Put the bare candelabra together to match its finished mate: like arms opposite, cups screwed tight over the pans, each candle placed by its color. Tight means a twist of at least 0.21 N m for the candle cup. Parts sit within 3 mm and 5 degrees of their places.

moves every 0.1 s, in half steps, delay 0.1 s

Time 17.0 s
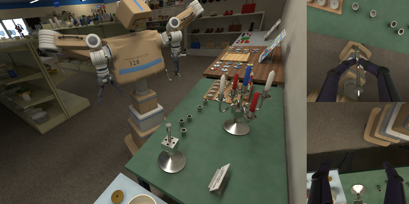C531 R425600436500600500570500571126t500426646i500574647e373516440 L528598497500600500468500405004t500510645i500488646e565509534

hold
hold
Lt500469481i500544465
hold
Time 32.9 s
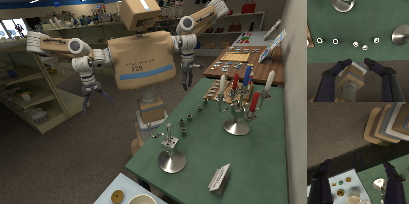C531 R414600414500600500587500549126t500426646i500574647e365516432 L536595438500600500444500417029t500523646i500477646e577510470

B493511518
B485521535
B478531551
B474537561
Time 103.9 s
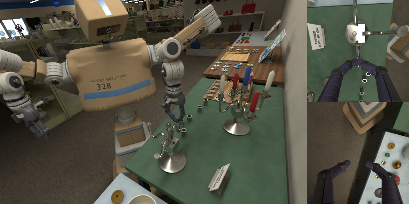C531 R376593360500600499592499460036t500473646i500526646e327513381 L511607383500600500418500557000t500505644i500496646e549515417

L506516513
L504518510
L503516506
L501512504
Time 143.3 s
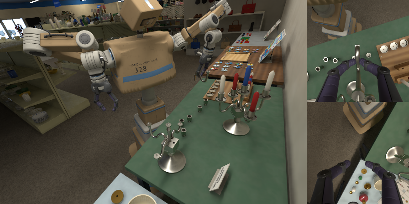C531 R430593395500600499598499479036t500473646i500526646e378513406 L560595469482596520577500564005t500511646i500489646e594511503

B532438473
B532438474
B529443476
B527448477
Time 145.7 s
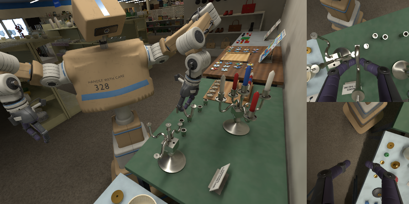C531 R376593356500600499593499464036t500473646i500526646e326513375 L523598389482596520575500566005t500511646i500489646e551514426

L510516427499480499500e460516447
L491518433497482500500e462522448
L477522438497482500500
L468522443497484500500
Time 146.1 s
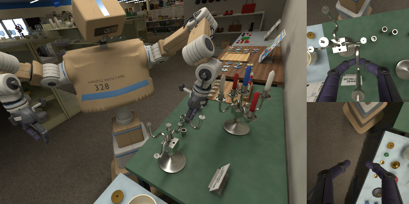C531 R376593356500600499593499464036t500473646i500526646e326513375 L524603372479596517564500577005t500511646i500489646e542520413

L465522448499486499500
L467518460499488499500
L472514474497492500500
L478510490
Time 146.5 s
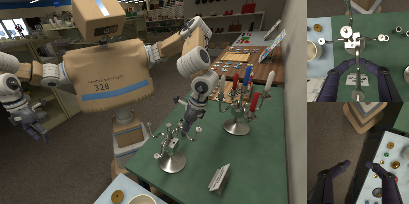C531 R376593356500600499593499464036t500473646i500526646e326513375 L518607362478596516557499582005t500511646i500489646e536524406

L483506499i500530483
L489504502
L494502503
hold
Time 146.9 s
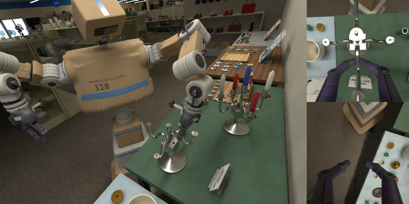C531 R376593356500600499593499464036t500473646i500526646e326513375 L515610360477596515555500583005t500511646i500489646e535525405

hold
L500496503
hold
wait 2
L501498504499500499500
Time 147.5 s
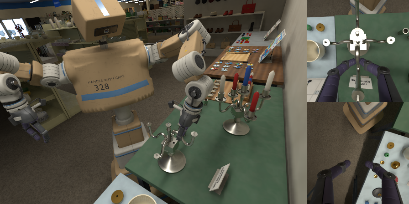C531 R376593356500600499593499464036t500473646i500526646e326513375 L514610360477596514555501583005t500511646i500489646e535526405

L500498506497500494500
L498500507495498491500
L497500505492498488500
L497500505491498487500
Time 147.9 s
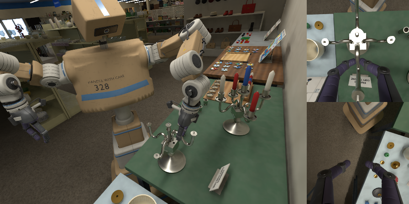C531 R376593356500600500593499464036t500473646i500526646e326513375 L514610361482598512555500584005t500511646i500489646e536525406

L500498506492498488500
L500498506495500491500
L498498504496500496500
hold
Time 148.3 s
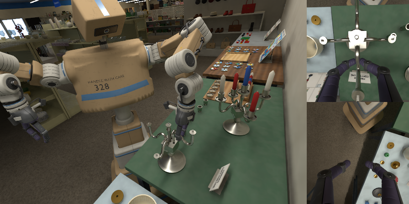C531 R376593356500600500593499464036t500473646i500526646e326513375 L514611361489599507555500584005t500511646i500489646e537524407

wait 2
L503498503
L503500503
L503500503
L503500503
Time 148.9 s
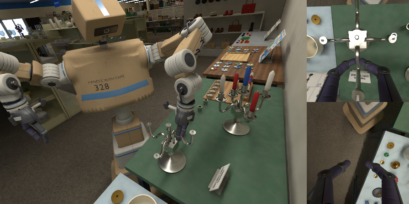C531 R376593356500600499593499464036t500473646i500526646e326513375 L514611361489599507554500584005t500511646i500489646e537524407

hold
L501498504
hold
hold
hold
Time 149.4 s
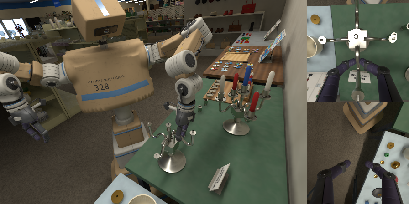C531 R376593356500600499593499464036t500473646i500526646e326513375 L514611361489599507554500584005t500511646i500489646e538524407

L500498503
L499498501
hold
L500500503
hold
L500500503
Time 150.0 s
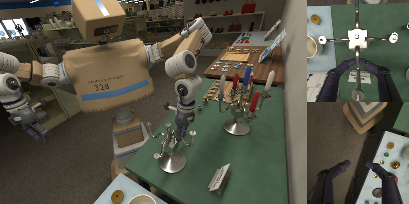C531 R376593356500600499593499464036t500473646i500526646e326513375 L514612361489599507554500584005t500511646i500489646e537524407

L500500503
L500502503
L500502503
L503502503
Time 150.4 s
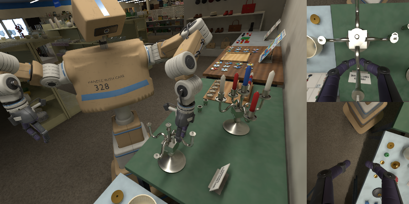C531 R376593356500600499593499464036t500473646i500526646e326513375 L514613361489599507554500584005t500511646i500489646e537525407

L503502503
L500502503
L500502503
hold
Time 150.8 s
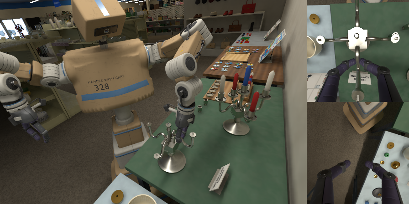C531 R376593356500600499593499464036t500473646i500526646e326513375 L514614361489599507554500584005t500511646i500489646e538525406

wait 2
L500498503
L500500503
L500504503
L500508503
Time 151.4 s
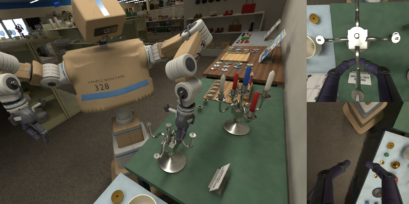C531 R376593356500600499593499464036t500473646i500526646e326513375 L514614361489599507554500584005t500511646i500489646e538526406

L501508504
L501508504
L500508503
L500508503
